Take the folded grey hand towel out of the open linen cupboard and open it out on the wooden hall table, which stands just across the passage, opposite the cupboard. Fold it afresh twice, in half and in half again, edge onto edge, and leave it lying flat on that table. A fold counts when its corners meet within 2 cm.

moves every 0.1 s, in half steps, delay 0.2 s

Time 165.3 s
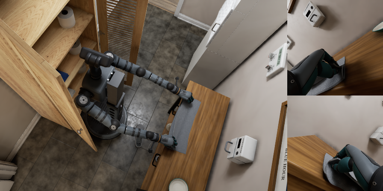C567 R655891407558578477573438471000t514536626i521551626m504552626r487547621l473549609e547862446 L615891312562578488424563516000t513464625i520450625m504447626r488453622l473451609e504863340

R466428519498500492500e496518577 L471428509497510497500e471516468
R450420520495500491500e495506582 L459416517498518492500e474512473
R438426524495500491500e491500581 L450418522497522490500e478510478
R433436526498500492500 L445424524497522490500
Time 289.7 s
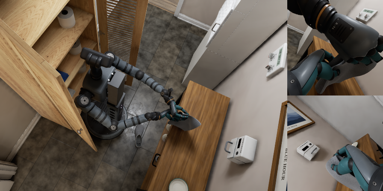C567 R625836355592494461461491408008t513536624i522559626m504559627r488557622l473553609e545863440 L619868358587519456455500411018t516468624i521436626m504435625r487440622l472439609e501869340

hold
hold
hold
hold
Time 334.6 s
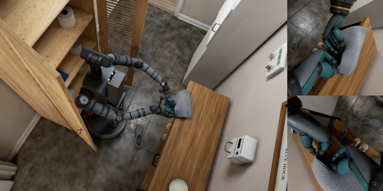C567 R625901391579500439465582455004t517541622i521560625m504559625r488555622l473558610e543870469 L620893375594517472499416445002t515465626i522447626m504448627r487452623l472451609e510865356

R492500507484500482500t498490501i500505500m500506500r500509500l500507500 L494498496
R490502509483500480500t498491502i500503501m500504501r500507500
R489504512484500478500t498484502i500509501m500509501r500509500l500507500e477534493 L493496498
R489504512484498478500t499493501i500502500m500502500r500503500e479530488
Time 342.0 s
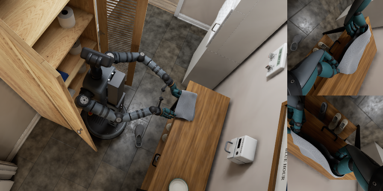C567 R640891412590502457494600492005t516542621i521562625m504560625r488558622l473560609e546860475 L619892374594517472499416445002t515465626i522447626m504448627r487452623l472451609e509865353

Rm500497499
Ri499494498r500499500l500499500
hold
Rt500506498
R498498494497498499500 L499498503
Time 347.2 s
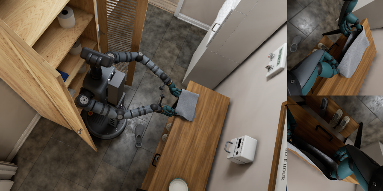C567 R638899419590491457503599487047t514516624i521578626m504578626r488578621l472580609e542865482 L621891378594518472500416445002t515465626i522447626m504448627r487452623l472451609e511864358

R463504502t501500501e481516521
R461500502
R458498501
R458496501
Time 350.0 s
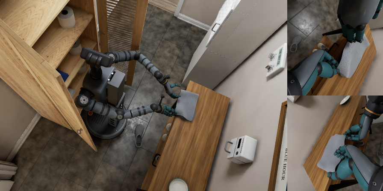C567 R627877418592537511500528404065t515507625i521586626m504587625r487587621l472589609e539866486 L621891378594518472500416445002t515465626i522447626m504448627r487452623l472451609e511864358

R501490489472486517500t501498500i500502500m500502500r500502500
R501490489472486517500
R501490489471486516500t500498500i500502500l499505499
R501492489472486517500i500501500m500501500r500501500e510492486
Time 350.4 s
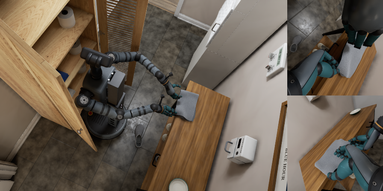C567 R628875416585551511509507401068t515505625i521589626m504589625r487589621l473587610e541867482 L621891378594518472500416445002t515465626i522447626m504448627r487452623l472451609e511864358

R503492489472488517500t500498500i500502500m500502500r500502500l500505498e511486490
R503490489472488517500l500502499e510490486
R502494487472488517500t500498500i500502500m500502500r500502500l500502499
R501494485472488517500l500501500
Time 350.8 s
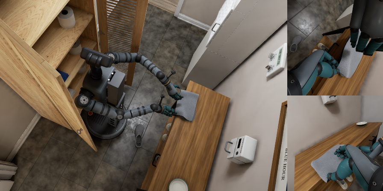C567 R629874413576564507519488403072t515504625i521590626m504590625r487591621l472592608e542865480 L621891378594518472500416445002t515465626i522447626m504448627r487452623l472451609e511864358

R501496483473488519500t500498500m500502500r500502500e510492484
R501494485473488519500i500501500m500501500r500501500
R501494485472488517500t500498500i500502500m500502500r500502500l500501500
R501496483472488517500
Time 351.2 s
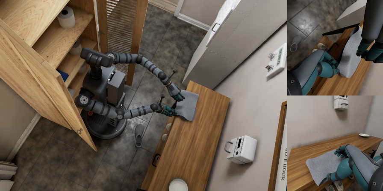C567 R629873409564577497533469411076t515501625i521592626m504592625r487593621l472594608e544865476 L621891378594518472500416445002t515465626i522447626m504448627r487452623l472451609e511864358

R501496483473488519500t500498500i500502500m500502500r500502500l500502499
R500494481473490519500
R502494480473490519500i500501500m500502500l500503499
R502494480473488519500m500501500r500501500e509488482
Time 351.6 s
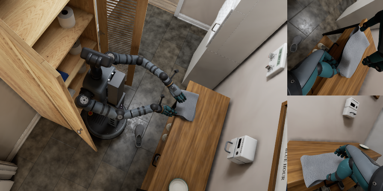C567 R630873406554583487545459421079t515500625i521594626m504594625r487594621l473593608e545865472 L621891378594518472500416445002t515465626i522447626m504448627r487452623l472451609e511864358

R500496479473490521500t500499500i500502500m500502500r500502500l499503499e508484487
R500496481473490521500m500501500l500502499e507488483
R498496482475490519500
R498494488485494511500
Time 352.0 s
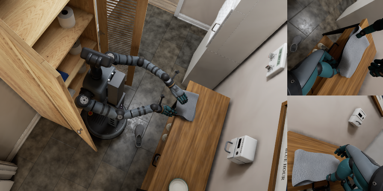C567 R630873400540587471560451436083t515498625i521596626m504596625r487596621l472596606e546863469 L621891378594518472500416445002t515465626i522447626m504448627r487452623l472451609e511864358

hold
hold
hold
Rt505502501i500503499m500501500
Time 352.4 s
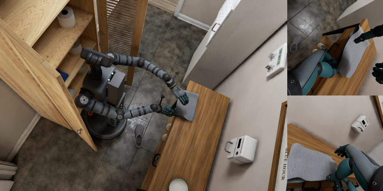C567 R630872398536587466564451441083t515498625i521596626m504596625r487597621l473595607e547863467 L621891378594518472500416445002t515465626i522447626m504448627r487452623l472451609e510864358

Rt533522500i501515495m500509500r500504500l499502499
Rt555549487i503530487m500526497r499516497l497504498
Rt552574467i505538478m500540490r498528491l492517489
Rt518582453i505533476m501546478r496536484l489524483
Rt493561460m501532480r497529483l490523482
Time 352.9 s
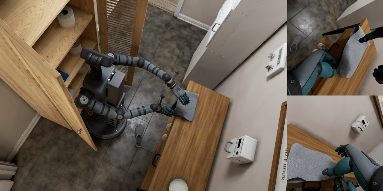C567 R630872399536587466564451441068t568540615i524624614m504620623r486612619l471598606e547863467 L621891378594518472500416445002t515465626i522447626m504448627r487452623l472451609e510864358

Rt481535477r498516489l493515485
Rt490512491m500505494r499509491
Rt491506497r499506494
R503518503501502502500t495503500
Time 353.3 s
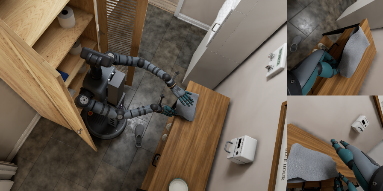C567 R630872399536587466564451441032t561601575i527643597m505652603r483641602l461619590e547863467 L621891378594518472500416445002t515465626i522447626m504448627r487452623l472451609e510864358

R513554508503506503500
R515576508506508504500e501504491
R507574502509508508500t501500500e504498486
R502562499509508508500t500501500e505500477
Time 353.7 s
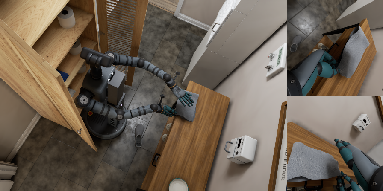C567 R632880400533588467563453438030t557603575i527643597m504653602r482645598l460620589e547864467 L621891378594518472500416445002t515465626i522447626m504448627r487452623l472451609e510864358

R501556496509512508500t498501500e504502467
R498550494509510508500t501500500
R498540492506504504500t499501500
R496532493505502503500
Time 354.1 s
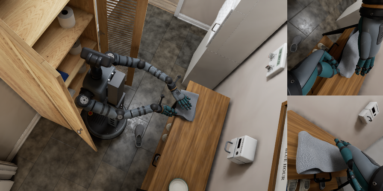C567 R634894400525592471561461431030t557604574i527643597m504653602r482645598l460620589e547864462 L621891378594518472500416445002t515465626i522447626m504448627r487452623l472451609e510864358

R496526493503500503500t501500500
R499518492503500503500t499500500
R503514489
R505512488l500503496
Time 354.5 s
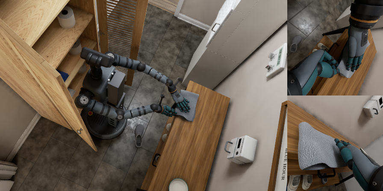C567 R634901398522594473561465429030t557604574i527643597m504653602r482645598l460620589e547864458 L621891378594518472500416445002t515465626i522447626m504448627r487452623l472451609e510864358

R505508488l500503495
R505502488499498498500l500504495
R504500486l499504494e498496454
R501502489502500499500l499504494e497496457
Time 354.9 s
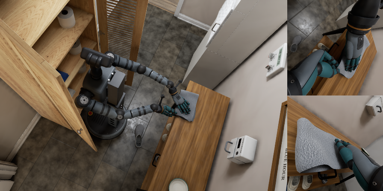C567 R636904396522594473561465429030t556604574i527643597m504653602r482645598l461621587e548863451 L621891378594518472500416445002t515465626i522447626m504448627r487453622l472451609e511864358

Rl499502497e498496475
hold
R494498500l499501497
hold
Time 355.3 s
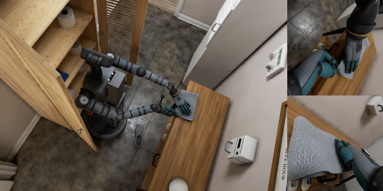C567 R637904394522594474561465429030t556604574i527644597m504653601r482645598l460623585e547863446 L621891378594518472500416445002t515465626i522447626m504448627r487453622l472451609e511864358

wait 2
Rl499502496
Rl499503494 L495496497501500497500t502482494i499510496m500505497r500499499l500499500
Rm500500501l499503493 Lt501487496i499506498m500503498r500496499l500497500
Rl499504492 L493496498t500499498i499495499m500494498r500489500l500491500
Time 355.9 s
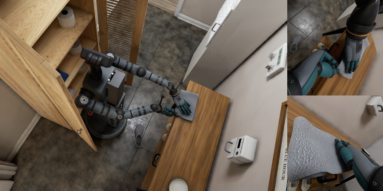C567 R637904394522594474561465429030t556604574i527644597m504653601r482645598l460624585e547863446 L621891378594518472499417445002t515465626i522447626m504448627r487453622l472451609e510864358

L493494498t500496499i499499499m500498499r500493500l500494500
Rl500499501 L492496496t500502499i499493499m500493499r501492500l500491500
Rl501495508 L492496496t501500499i500496499m500496500r501497500l500496500
Rl501496507 L491496497t501507499i500491499m500491500r500492500l499492500
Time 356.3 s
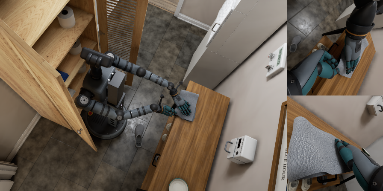C567 R637905394522594474561465429030t556604574i527644597m504653602r482645598l459627578e547863446 L620890378594517472499417445005t515464625i521443626m504444625r487444621l472443609e510865357

Rl501497505 L489496497t500509500i500491500m500491500r500491500l500490500e499496490
L485496499i500493500m500494500r500492500l500492500
Rm500500499 L480496496r500495500l501495500
L471500495
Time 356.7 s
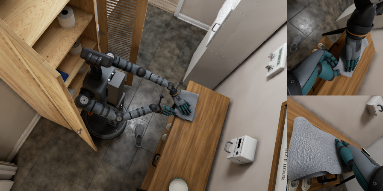C567 R637905394522594474561465429030t556604574i527644597m504653602r482645598l460623585e547863446 L618889377594517472499417445023t515472624i521433625m504434625r488435621l472432609e509865354

L467500490
L467502481501498497500i500501500
Rm500500501 L465506469503496495500
L467512452504492492500
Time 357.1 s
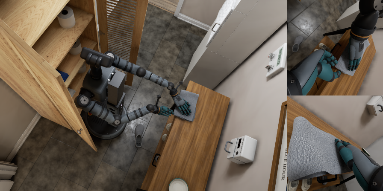C567 R637905394522594474561465429030t556604574i527644597m504654601r482645598l460622586e547863446 L612890375595517473499417444026t515473624i521433625m504433625r487433621l473431609e505869347

L473520437504488492500
L478528432504484494500
L481532428507484496500
L485534433506486494500
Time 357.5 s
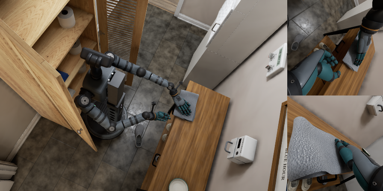C567 R637905394522594474561466429030t556604574i527644597m504654602r482645598l460622586e547863446 L607894363597513481500419442025t515474624i521434625m504433625r487433621l473431609e496873336

L490532442504486494500
L493524458503490497500
L494514475504494499500
L494508487
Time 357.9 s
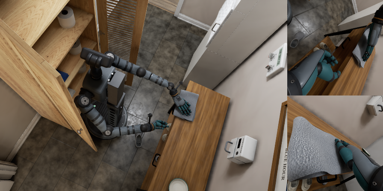C567 R637904394522594474561466429030t556604574i527644597m505654602r482645598l460622586e547863446 L605901350599510492503421438025t515474624i521434625m504433625r487433621l473431609e492873331

hold
L496500501
hold
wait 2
L497498503
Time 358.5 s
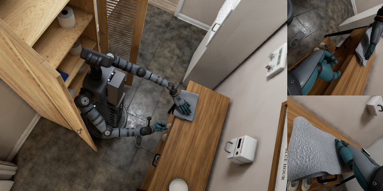C567 R637905394522594474561466429030t556604574i527644597m505654602r482645598l460622586e547863446 L604902349599510492503422438025t515474624i521434625m504433625r487433621l473431609e492873331

L497498505
hold
L498498501
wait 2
R492484501500496500500
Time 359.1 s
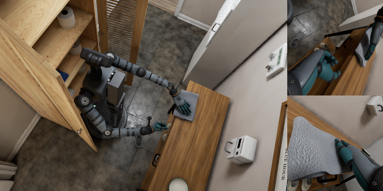C567 R637905394522594474561466429030t556604574i527644597m505654602r482645598l460622586e547863446 L604902349599510492504422438025t515474624i521434625m504433625r487433621l473431609e492873331

R488472502500492500500e502504527
R490468509500486500500e505496534
R492470515499480503500e505492530
R498476526499474503500
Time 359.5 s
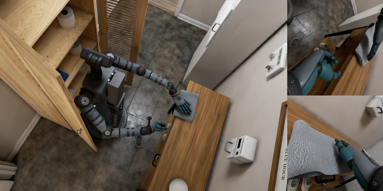C567 R636899395524594476567466434030t556604574i527644597m504654602r482645598l460622586e547863452 L604902349599510492503422438025t515474624i521434625m504433625r487433621l473431609e492873331

R504486539498470501500
R510494545498468501500
R515500546498468501500
R515506546498468501500
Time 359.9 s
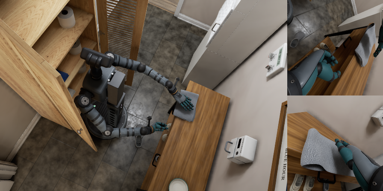C567 R639897404528594481580466451030t556604574i527644597m504654602r482645598l460622586e548863458 L604902350599510492504422438025t515474624i521434625m504433625r487433621l473431609e492873331

R514510544498470501500
R514514537497472503500
R514516531496474501500
R510516524498476501500
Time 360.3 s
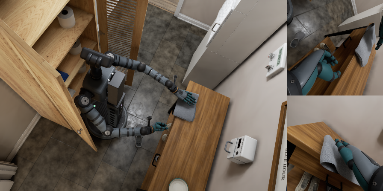C567 R642899412530594485589466469030t556604574i527644597m504654602r482645598l460622586e548863457 L604902349599511492504422438025t515474624i521434625m504433625r487433621l473431609e492873331

R506516519500482500500
R506510517500490500500
R504506518 L496498501
R502502520
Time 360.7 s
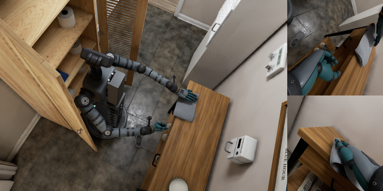C567 R646903417532594488593467482030t556604574i527644597m504654602r482645598l460622586e548863454 L604902349599511492503422438025t515474624i521434625m504433625r487433621l473431609e492873331

R503500522
R504498520
R504496518
R500498513
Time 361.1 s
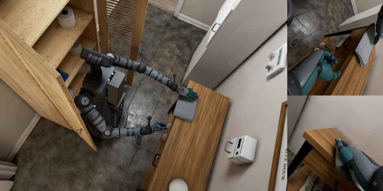C567 R647903421532594488592467482030t556604574i527644597m504654602r482645598l460622586e548862455 L604902350599510492504422438025t515474624i521434625m504433625r487433621l473431609e492873331

hold
Ri500500499
hold
R495498497
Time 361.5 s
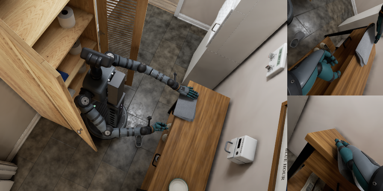C567 R648903423532594488592466482030t556604574i527644597m504654602r482645598l460622586e548862456 L604902350599511492504422438025t515474624i521434625m504433625r487433621l473431609e492873331

R493498492
R491498484501500497500i500500501
R487498481
R488498483
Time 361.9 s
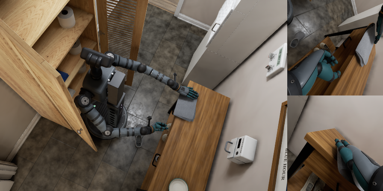C567 R647903420533594489592466482030t556604574i527644596m504654602r482645598l460622586e548862455 L604902350599511492504422438025t515474624i521434625m504433625r487433621l473431609e492873331

R488498483
R489498485i500500499
R491498490
Ri500500499
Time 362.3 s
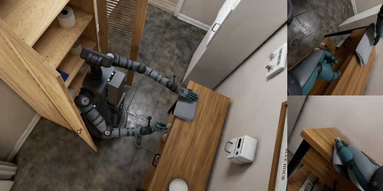C567 R646903417533594489592466482030t556604574i527643597m504654602r482645598l460622586e548863454 L604902350599511492504422438025t515474624i521434625m504433625r487433621l473431609e492873331

hold
Ri500500501
hold
hold
R497498503
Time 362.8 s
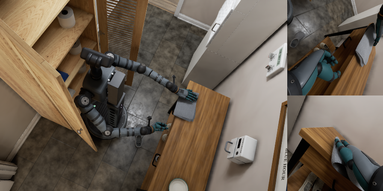C567 R645903417533594489592466482030t556604574i527644596m504654602r482645598l460622586e548863454 L604902350599511492504422438025t515474624i521434625m504433625r487433621l473431609e492873331

Ri500501499
hold
hold
R496498493496490501500i500501499
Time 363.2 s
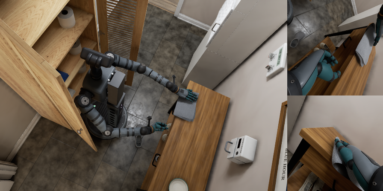C567 R646903417533594489592466482031t556604574i527644596m504654602r482645598l460622586e548863454 L604902350599511492504422438025t515474624i521434625m504433625r487433621l473431609e492873331

R493500485494482502500e500500456
R493502485496484501500e496502455
R494508494498488501500e496498468
R497504505e498498482
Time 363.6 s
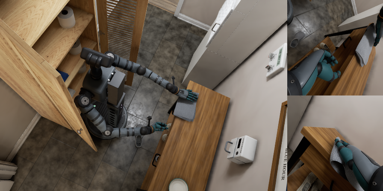C567 R645904415533594489594467493031t556604574i527645595m504654602r482645598l460622586e547863449 L604902349599511492503422438025t515474624i521434625m504433625r487433621l473431609e492873331

R501500515
R502500518t499500500
R502500518
R500498513
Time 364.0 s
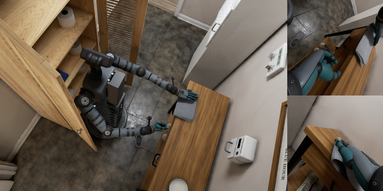C567 R646904417533594490594466494031t556604574i527645595m504654602r482645598l460622586e547863448 L604902349599511492503422438025t515474624i521434625m504433625r487433621l473431609e492873331

hold
hold
hold
R496484506502506499500 L504502518498506501500t500503500i500496500m500497500r500497500l500497500
R494470508502512499500 L510504537497512503500
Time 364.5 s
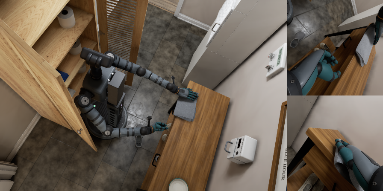C567 R647904418533594490594466494031t555604574i527645595m504654602r482645598l460622586e547863448 L604902350599511492504422438025t515474624i521434625m504433625r487433621l473431609e492873331

R490468503503518501500e502490533 L521494552493516504500t500505500i500494500m500494500r500495500l500495500
R485472494504524501500e504490532 L529484558491516505500t500502500i500498500m500497500r500498500l500497500
R482478483504530499500e501496529 L533478557494516506500t500505500i500495500m500495500r500495500l500495500
R478488471504534499500 L533480548494514506500
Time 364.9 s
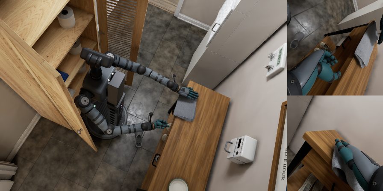C567 R646898419532594488592466481031t555604574i527645595m504654602r482645598l460622586e548862456 L609901359597513482500419441035t515478624i521428625m504428625r487428622l473426609e498872337

R478494465504536499500 L529484543494512506500
R479500463502536499500 L522486537496508506500
R481502460502536499500 L514486531499504503500
R483504461501536497500 L507486523
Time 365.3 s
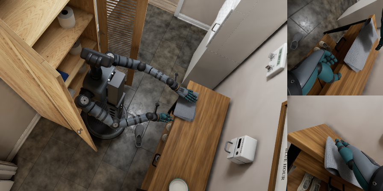C567 R642897411528594482583466456031t555604574i527645595m504654602r482645598l460622586e548863460 L617898369595516473498417445041t515481624i521425625m504425625r487425622l473423609e506867348

R486506463501534497500 L502480512
R489510466501530497500 L499474504t501498500i500502500m500502500r500502500l500502500e506494511
R489512468501524497500e499498458 L499472503t501495499i500501500m500501500e503496510
R487516473502516499500e497502459 L497476503t501491499i500503500m500502500r500505500l500505500e505496509
